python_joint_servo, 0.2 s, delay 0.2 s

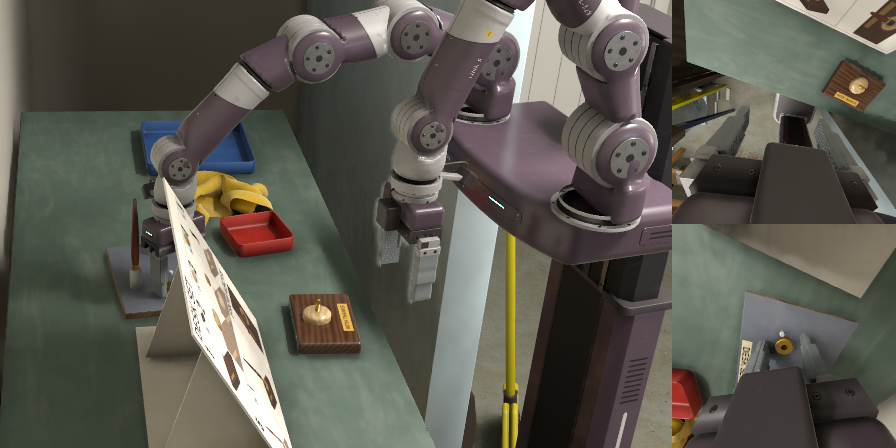R joints 0 72 16 49 0 44 -113, 587 -186 877, 0 1 -100, 92 38 0, 45. L joints -3 16 12 128 0 24 3, 352 172 1068, 0 0 -100, 0 -100 0, 94. Torso joints 825. Base. Camera 1005 1367 1847, -37 -81 -46, -92 37 8
right.servo_j([-0.003, 1.250, 0.272, 0.849, 0.007, 0.770, -1.966])
right.gripper.move(0.045)
left.servo_j([-0.057, 0.273, 0.217, 2.232, -0.003, 0.418, 0.059])
left.gripper.move(0.094)
torso.move(0.825)
base.move(0.000, 0.000, 0.000)

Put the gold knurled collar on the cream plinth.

right.servo_j([-0.002, 1.262, 0.268, 0.839, 0.007, 0.771, -1.967])
right.gripper.move(0.005)
